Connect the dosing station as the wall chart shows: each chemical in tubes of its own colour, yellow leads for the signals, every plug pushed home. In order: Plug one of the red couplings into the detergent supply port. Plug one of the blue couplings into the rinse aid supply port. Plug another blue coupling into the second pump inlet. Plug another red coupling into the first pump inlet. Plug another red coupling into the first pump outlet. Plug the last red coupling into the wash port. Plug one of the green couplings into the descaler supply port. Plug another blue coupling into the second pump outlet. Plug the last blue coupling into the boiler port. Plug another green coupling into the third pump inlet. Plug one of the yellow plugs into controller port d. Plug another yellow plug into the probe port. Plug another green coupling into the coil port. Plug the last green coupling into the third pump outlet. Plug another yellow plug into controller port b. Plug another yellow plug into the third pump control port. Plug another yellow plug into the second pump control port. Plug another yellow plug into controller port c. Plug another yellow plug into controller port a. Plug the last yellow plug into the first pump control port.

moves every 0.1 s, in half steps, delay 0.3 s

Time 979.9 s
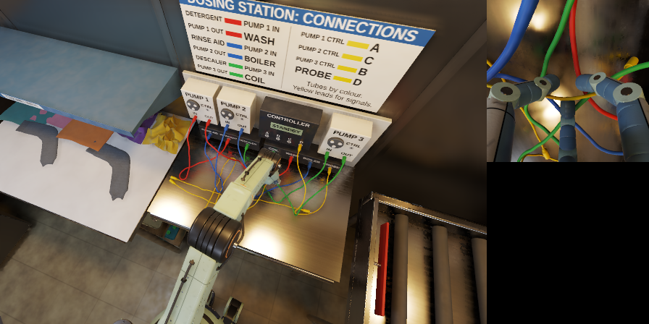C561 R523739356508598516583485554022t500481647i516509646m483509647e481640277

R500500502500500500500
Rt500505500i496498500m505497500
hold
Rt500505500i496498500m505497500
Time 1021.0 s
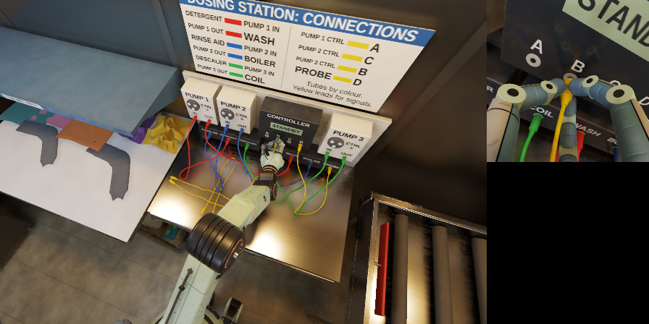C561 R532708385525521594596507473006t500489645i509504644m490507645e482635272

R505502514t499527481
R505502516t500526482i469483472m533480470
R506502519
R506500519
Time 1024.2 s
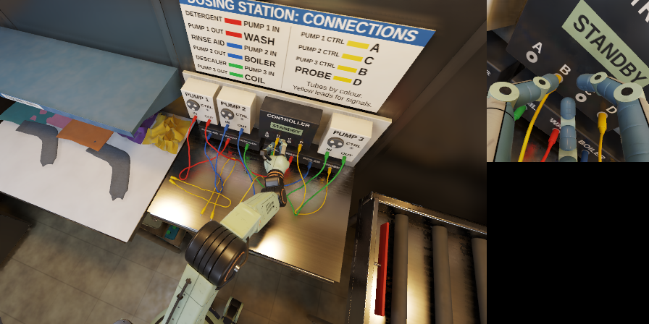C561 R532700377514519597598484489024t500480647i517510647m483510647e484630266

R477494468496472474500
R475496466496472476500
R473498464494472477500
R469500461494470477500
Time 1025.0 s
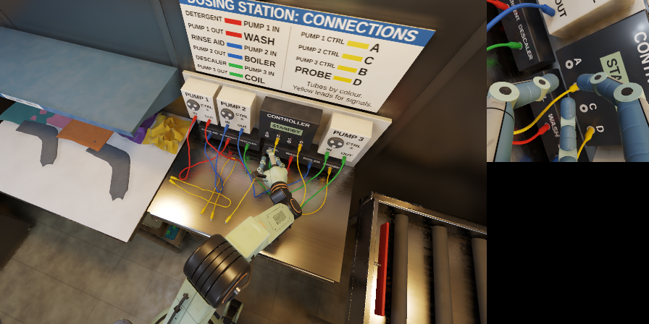C561 R521698362482525595580448529024t500480647i517510647m483510647e485625257

R463510459494468481500
R463512459494466481500
R463514459493466483500
R463516461493464485500
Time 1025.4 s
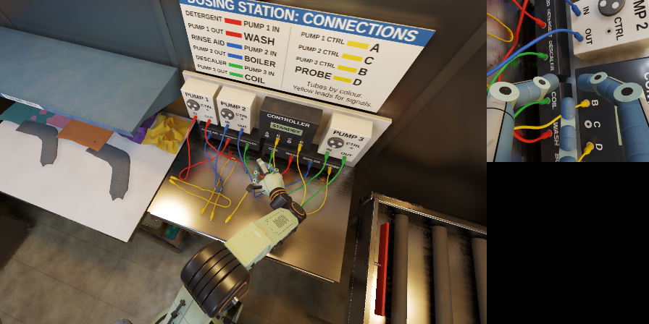C561 R512700353466533588562438548024t500480647i517510647m483510647e485623254

R465516463493464485500
R467518463493464485500
R467520463493466487500
R469522465493464489500
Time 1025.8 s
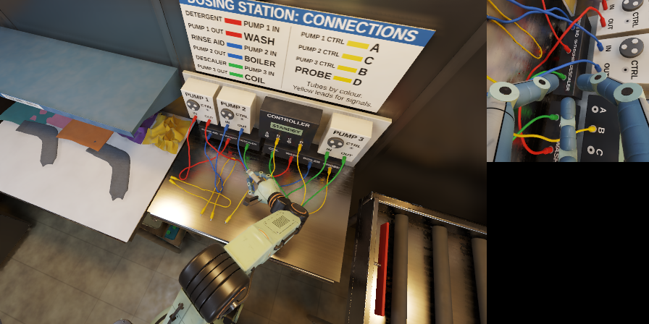C561 R504703343449542575540434564024t500480647i517510647m483510647e485621252

R471524469493464489500
R472524472493464489500
R476522474495466492500
R485514485496480496500
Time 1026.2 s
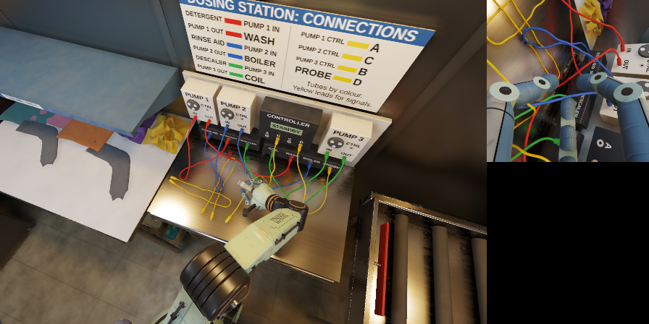C561 R496708335436551558515435574024t500480647i517510647m483510647e485622253

R494506496498492498500
hold
hold
R491518489496486498500
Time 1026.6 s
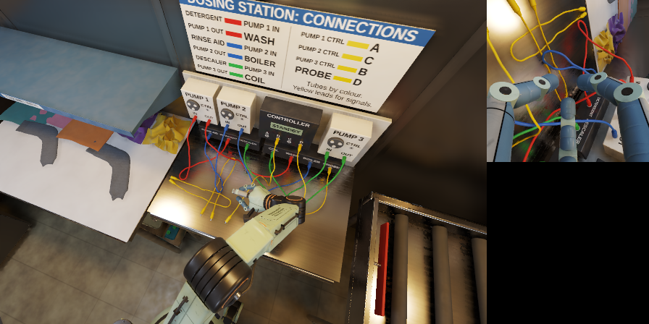C561 R492712330429556543497437577024t500480647i517510647m483510647e486624255

R482534478492472495500
R480540478490466495500
R478540480490464495500
R479540482493464493500
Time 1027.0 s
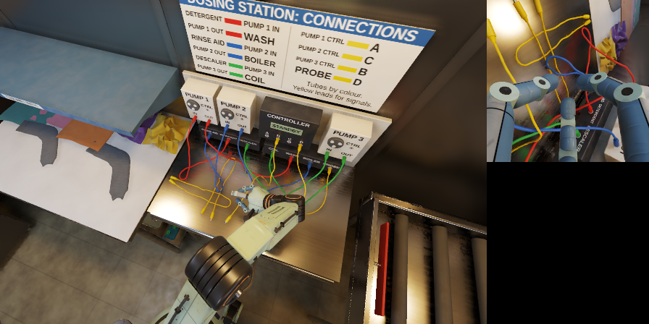C561 R490715328427558536490438578024t500480647i517510647m483510647e486625256

R481538484493466493500
R483536485493466493500
R485532487493464493500
R485532489493464493500
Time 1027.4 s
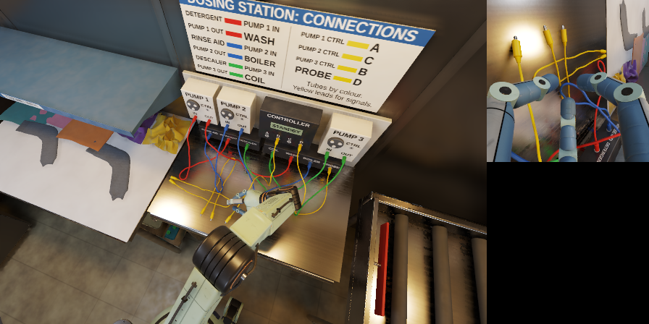C561 R486724323423563512467444576024t500480647i517510647m483510647e488630263

R487532491492466495500
R489530493492466495500
R491528493493466493500
R490526495493466493500
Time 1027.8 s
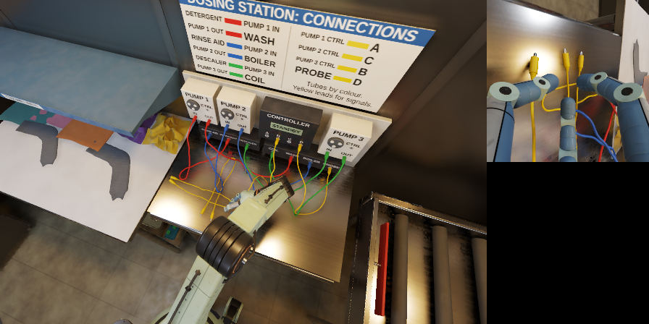C561 R482731319426566488445450567024t500480647i517510647m483510647e488636270

R490526495493464493500
R492524497493466493500
R496520500493468493500
R496516500495474494500
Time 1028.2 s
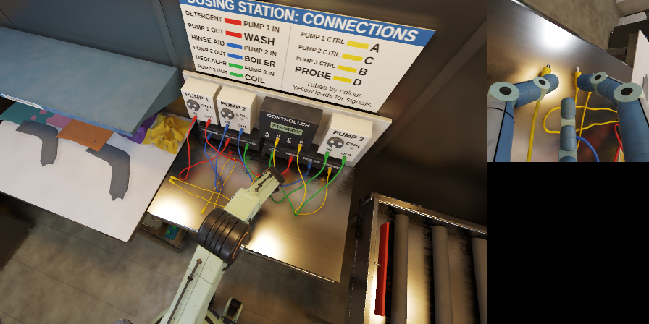C561 R481737317435568466427456553024t500480647i517510647m483510647e486643277

R496516500494478496500
R496514500496486498500
R498514500498492500500
R500508498498496500500
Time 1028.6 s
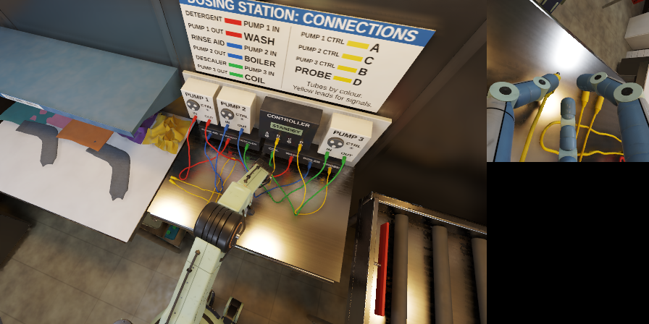C561 R480741317447569450415462537024t500480647i517510647m483510647e482648283

hold
hold
R500510500
R500518502
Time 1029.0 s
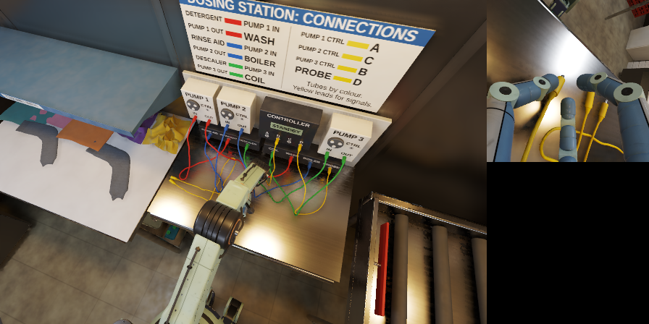C561 R480744316451568445413463533024t500480647i517510647m483510647e481651286

R500518502
R500514500
R500512500
R500508500
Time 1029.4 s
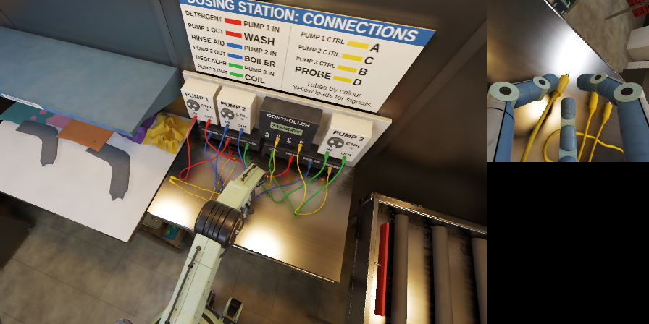C561 R480746316451567445413463533024t500480647i517510647m483510647e481653286

hold
hold
hold
R500502500t500505500i495497500m505497500
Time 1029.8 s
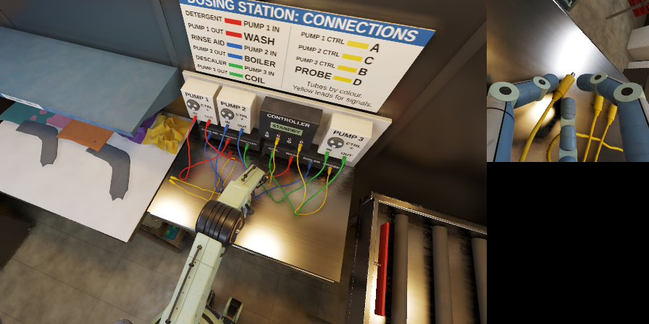C561 R480748316451568445413463533024t500480647i517510647m483510647e481654287

R500504498
Rt500505500m505497500
R500502498t500502499i497498498m503498498
R500502500t500504498i494497497m506496496
R502502500t500503498i496498498m505497497
Ri497498499m504496498
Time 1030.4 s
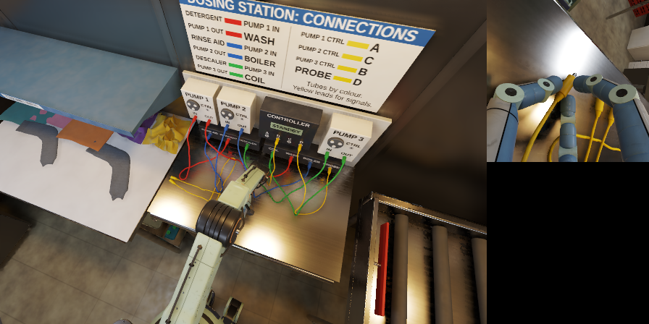C561 R480749316451568445413464533014t500485647i513508647m487508647e482654287

Ri500499500m502496499
hold
hold
R496488500502500498500
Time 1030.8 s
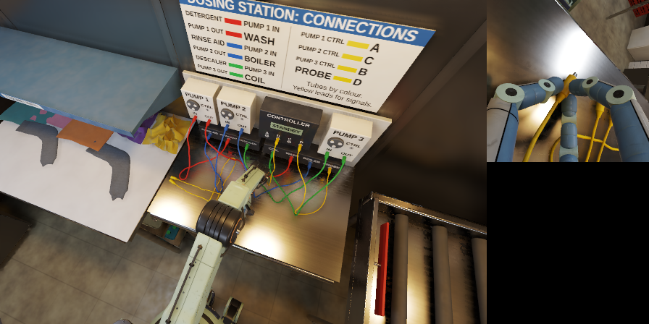C561 R480749316451568445413464533009t500486646i508505645m489508646e482655287

R492476501504496498500
R480472502502488498500
R468474503498482496500
R455478506496476496500
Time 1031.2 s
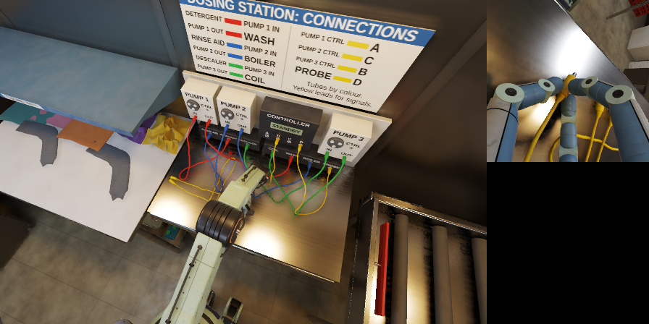C561 R480748316451568446413464533009t500486646i508504645m488508646e481653287

R447484508496472498500
R447496508494472497500
R449504508494476497500
R459510507494480497500
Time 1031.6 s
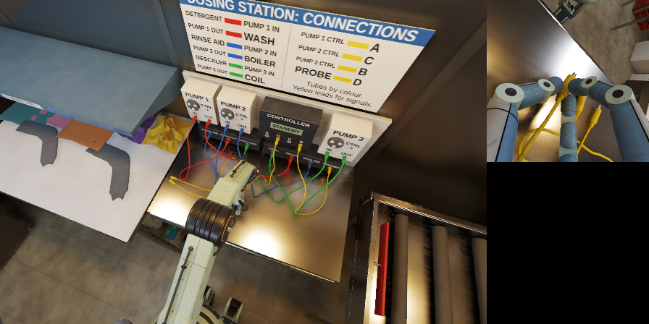C561 R473743317460569440408466521009t500486646i508504645m488508646e475649287

R472512504494482497500
R482514502496490498500
R490514501498496500500
R496510500498498500500
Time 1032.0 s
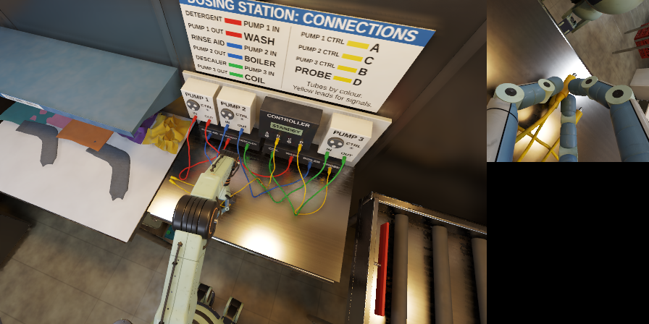C561 R463743318474567431405468505009t500486646i508504645m488508646e465652291

hold
hold
hold
hold
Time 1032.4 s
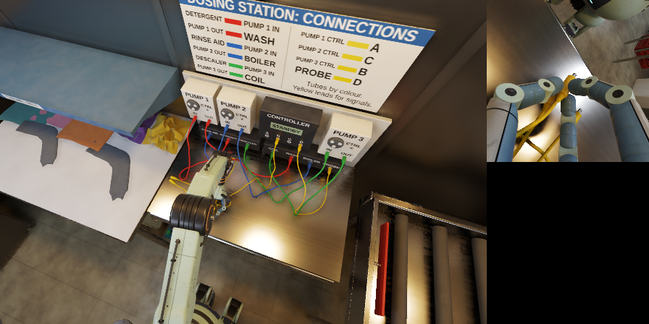C561 R461745318479566428405469500009t500486646i508504645m488508646e463654293

R498504500494500501500t500502500m502497499
R498506500490500505500t500501500m501499500
R498508500486500505500t500499500i501501500m499501500
R500510500486500505500
R500510500484500505500
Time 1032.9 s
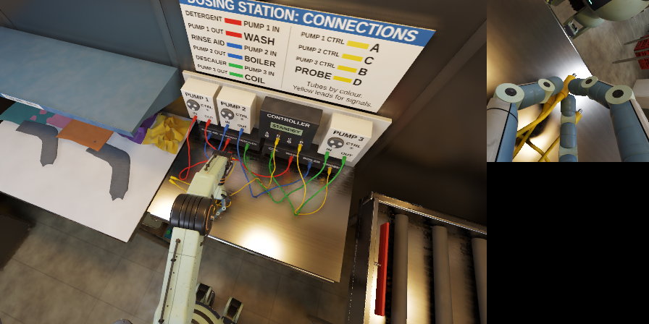C561 R460746318478564427405469501010t500485646i508504645m488508647e463656294

R500510500484500505500
R500508500488500505500
R500506500492500503500t500501500
hold
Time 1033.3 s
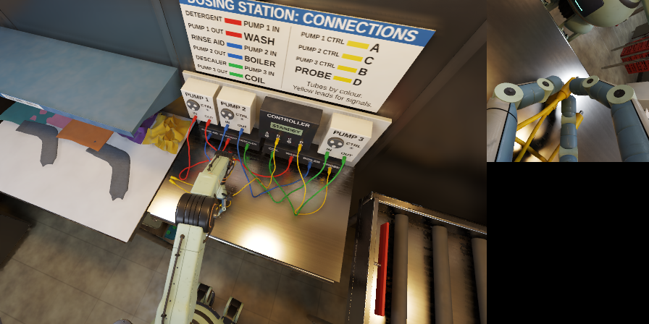C561 R460747318476555420406466505012t500484646i510505645m487509647e464664297

Ri498498499
hold
Ri497498499
Rt500501501i501501501m501498500
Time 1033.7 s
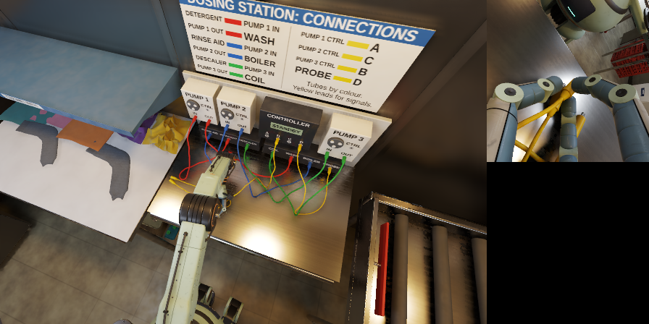C561 R460748318475549416407464507013t500485646i512506645m487509647e464669299

R500502500500500500500t500502500i498500500m503497499
Rt500505497i494497497m507495496
Rt500507497i491496496m509494496
hold
